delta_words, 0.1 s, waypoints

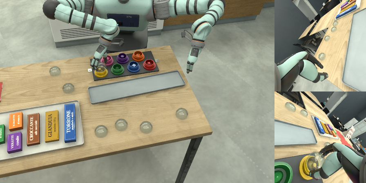R -157 958 997, 0 100 0, -65 0 -76, 53, tips 13 8 104, 18 74 105, 3 73 105. L 281 890 915, 0 100 0, 27 0 96, 8, tips 13 -25 105, 13 -54 106, 5 -37 62. Base. Camera 1822, 3 76 65, 100 -3 0

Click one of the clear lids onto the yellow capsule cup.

R left 1 down 2 ccw 1 close 15t501512499i500493500m500495500 L left 1 cw 1 open 1t500500500i500499500m500500500 B500500500
